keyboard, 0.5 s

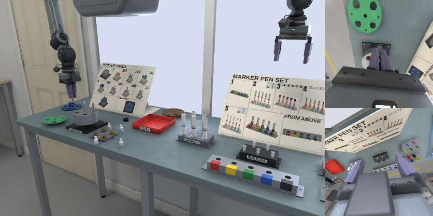R 488 137 964, 0 100 0, 74 0 -68, 94. L -476 345 1254, 0 100 0, 60 0 80, 9. Base. Camera 496, -1 32 95, 100 2 0

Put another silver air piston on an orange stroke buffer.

L> d33 f9 s63 x9
